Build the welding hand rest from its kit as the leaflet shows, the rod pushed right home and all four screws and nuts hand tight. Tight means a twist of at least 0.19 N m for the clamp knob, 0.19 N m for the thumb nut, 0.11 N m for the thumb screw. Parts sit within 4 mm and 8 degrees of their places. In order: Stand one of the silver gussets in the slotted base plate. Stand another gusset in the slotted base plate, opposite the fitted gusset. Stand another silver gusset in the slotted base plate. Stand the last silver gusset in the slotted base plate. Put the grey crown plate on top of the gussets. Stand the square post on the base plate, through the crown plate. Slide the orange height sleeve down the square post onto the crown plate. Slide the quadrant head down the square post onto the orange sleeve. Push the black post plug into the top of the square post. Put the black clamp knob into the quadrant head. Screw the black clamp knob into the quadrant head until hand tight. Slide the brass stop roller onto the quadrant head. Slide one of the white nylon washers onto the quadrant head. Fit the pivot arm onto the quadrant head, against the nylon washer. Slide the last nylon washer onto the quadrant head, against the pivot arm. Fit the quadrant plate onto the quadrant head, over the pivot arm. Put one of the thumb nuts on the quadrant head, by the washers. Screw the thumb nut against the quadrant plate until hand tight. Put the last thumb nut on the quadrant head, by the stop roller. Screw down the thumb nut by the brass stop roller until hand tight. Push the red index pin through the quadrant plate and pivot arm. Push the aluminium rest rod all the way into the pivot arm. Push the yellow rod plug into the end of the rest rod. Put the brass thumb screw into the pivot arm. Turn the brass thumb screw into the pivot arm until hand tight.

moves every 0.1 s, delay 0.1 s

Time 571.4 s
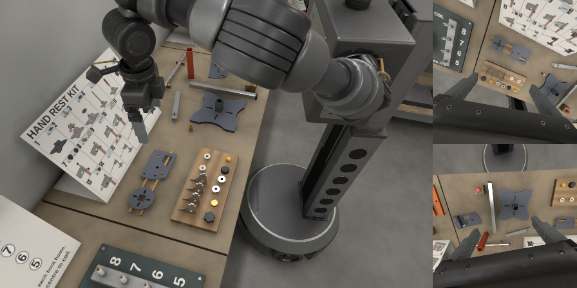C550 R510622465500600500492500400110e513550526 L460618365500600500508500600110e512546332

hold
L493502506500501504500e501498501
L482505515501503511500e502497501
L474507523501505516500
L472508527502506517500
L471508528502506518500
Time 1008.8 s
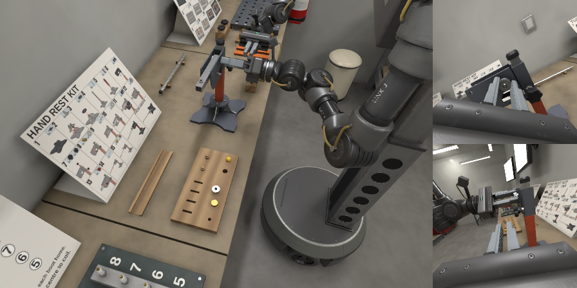C550 R525636467467500405405499533010e593594561 L503626442405500533523573565023e583634361

hold
hold
hold
L499501499482500506500
L499501499463500512500e491498499
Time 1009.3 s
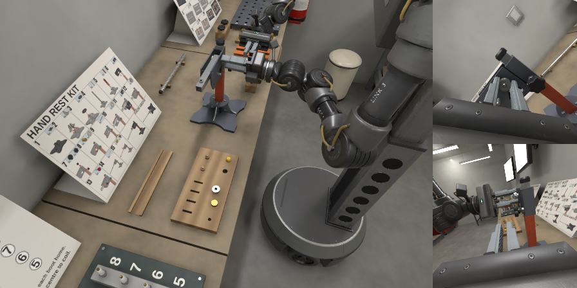C550 R526636467467500405405499533010e593594561 L503626442406500533514591540023e582634360

L499501499452500516500
L498500499454500516500
L498500499469500511500
hold
hold
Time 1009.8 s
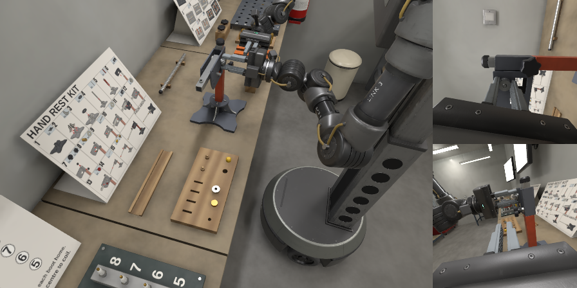C550 R526636467467500405405499533010e593594561 L503626442406501533493597478023e579633360

hold
L499500499482499507500
L498500499464500513500e491498500
L498500499452500517500
L498500499454500516500
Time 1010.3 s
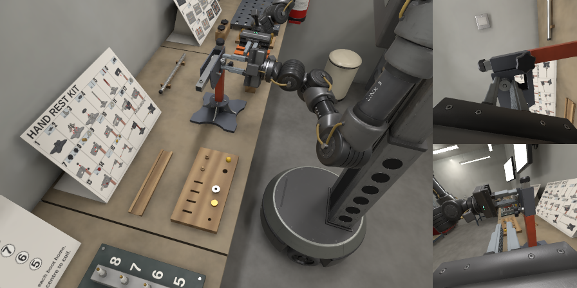C550 R526636467467500405405499533010e593594561 L503626442406500533485588455023e577633360

L499500499469500511500
L499500499487500505500
hold
hold
L499500499500500500515
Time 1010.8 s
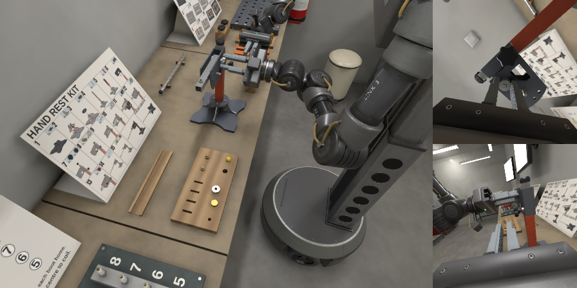C550 R525636467467500405405499533010e593594561 L503626442406500533473558423023e575632360

L499500499500500500510
hold
hold
hold
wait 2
L500500500519500493500
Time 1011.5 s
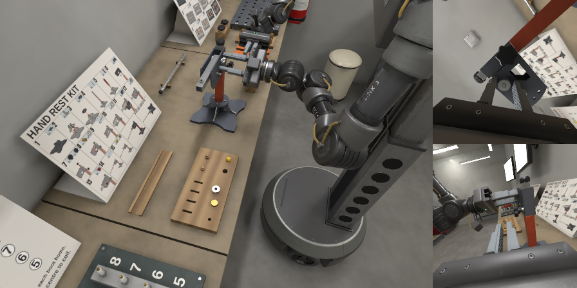C550 R525636467467500405405499533010e593594561 L502626442406500533473558423033e575632359

L500500500539499486500e505501501
L500500499551499482500
L501500500552500482500
L500500500552500482500
L500500500553500482500e508502501
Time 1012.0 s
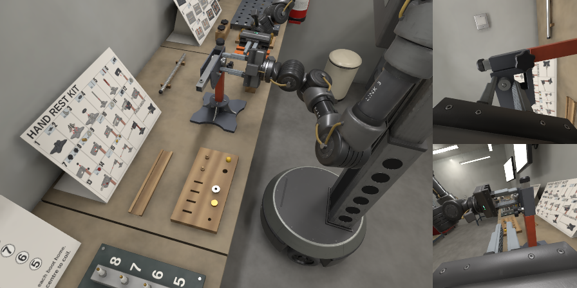C550 R525636467467500405405499533010e593594560 L502626442405500533490594469033e578633360

L500499500553499482500
L501500500552500482500
L501500500552500481500e509502501
L501500500553500481500
L500499500553500482500
